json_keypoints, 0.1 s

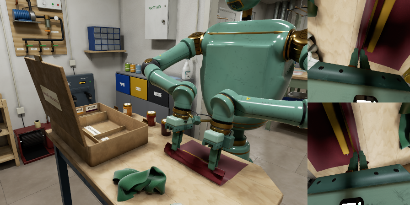R 446 -29 51, 17 0 -99, 99 0 17, 6. L 444 131 49, 17 1 -99, -99 0 -17, 7. Base. Camera 973 405 438, -65 -70 -30, -73 68 1
{"right": {"points": [425.9, -28.9, 169.3, 432.8, -29.3, 48.8, 458.7, -29.3, 53.1]}, "left": {"points": [423.4, 130.4, 167.6, 430.5, 131.3, 47.1, 457.4, 131.3, 51.8]}, "base": [0.0, 0.0, 0.000]}

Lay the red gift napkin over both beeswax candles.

{"right": {"points": [407.7, -28.5, 165.9, 419.4, -29.0, 45.8, 445.0, -29.0, 51.1]}, "left": {"points": [405.6, 131.2, 164.0, 418.0, 131.4, 43.9, 443.5, 131.5, 49.4]}, "base": [0.0, 0.1, 0.000]}
